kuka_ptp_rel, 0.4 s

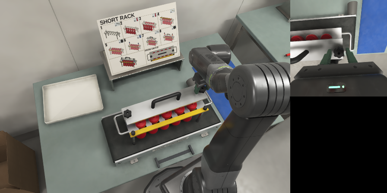R joints 25 22 99 0 59 164, 393 -225 291, 0 0 -100, -15 -99 0, 47. Torso joints 467. Base. Camera 96 255 1082, 43 -26 -87, -50 -86 1

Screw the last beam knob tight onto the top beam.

PTP_REL {A1 -0.01, A2 0.14, A3 0.18, A4 -0.01, A5 -0.38, A6 -10.42}
